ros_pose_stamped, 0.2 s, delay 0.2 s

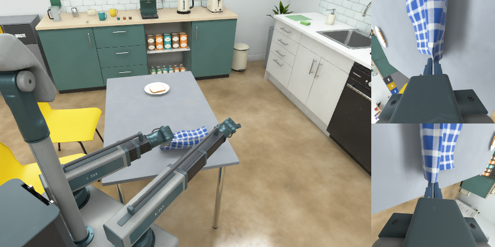R 825 -107 809, 46 46 -76, 53 55 65, 2. L 601 116 810, 46 46 -76, -54 -53 -65, 4. Camera -264 -586 1763, 68 43 -59, 54 -84 0
right_pose: {position: {x: 0.8248, y: -0.1071, z: 0.8088}, orientation: {x: 0.352, y: 0.870, z: 0.318, w: 0.134}}
right_gripper: {position: 0.0021}
left_pose: {position: {x: 0.6013, y: 0.1163, z: 0.8096}, orientation: {x: -0.866, y: 0.361, z: -0.130, w: 0.320}}
left_gripper: {position: 0.0037}

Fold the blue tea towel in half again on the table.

right_pose: {position: {x: 0.8677, y: -0.0641, z: 0.8625}, orientation: {x: 0.327, y: 0.813, z: 0.442, w: 0.191}}
right_gripper: {position: 0.0018}
left_pose: {position: {x: 0.6447, y: 0.1596, z: 0.8633}, orientation: {x: -0.809, y: 0.336, z: -0.184, w: 0.445}}
left_gripper: {position: 0.0062}
